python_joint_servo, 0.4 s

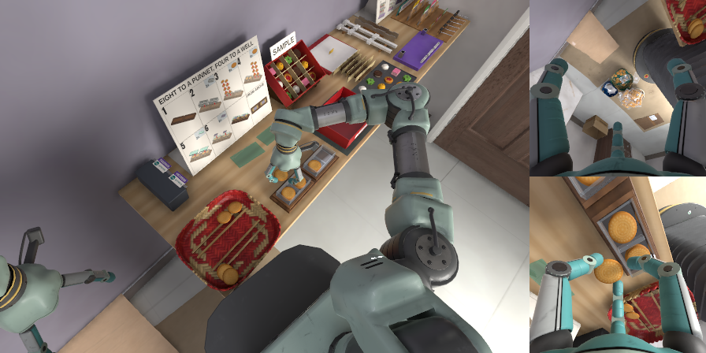R joints 95 55 -108 113 -120 95 79, 434 -296 74, -6 -4 -100, -64 77 0, 43, tips 0 -33 146, 20 12 144, -28 16 146. L joints 120 62 -96 121 -111 125 -74, 378 303 294, 0 0 -100, 0 -100 0, 142, tips 0 82 147, 71 -41 147, -71 -41 147. Torso joints 305. Base. Camera 109 100 873, 38 -37 -85, -63 -77 5
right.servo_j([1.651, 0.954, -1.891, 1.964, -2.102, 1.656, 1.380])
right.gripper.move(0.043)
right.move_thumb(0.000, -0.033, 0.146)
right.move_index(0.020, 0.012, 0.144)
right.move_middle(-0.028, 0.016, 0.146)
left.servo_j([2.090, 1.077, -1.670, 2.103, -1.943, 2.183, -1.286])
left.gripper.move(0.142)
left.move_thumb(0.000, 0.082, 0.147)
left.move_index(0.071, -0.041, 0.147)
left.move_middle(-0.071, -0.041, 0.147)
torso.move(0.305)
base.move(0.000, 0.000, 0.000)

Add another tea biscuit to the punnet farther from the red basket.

right.servo_j([1.680, 1.115, -1.929, 1.911, -2.104, 1.653, 1.168])
right.gripper.move(0.028)
right.move_thumb(0.000, -0.026, 0.145)
right.move_index(0.021, 0.013, 0.144)
right.move_middle(-0.023, 0.009, 0.144)
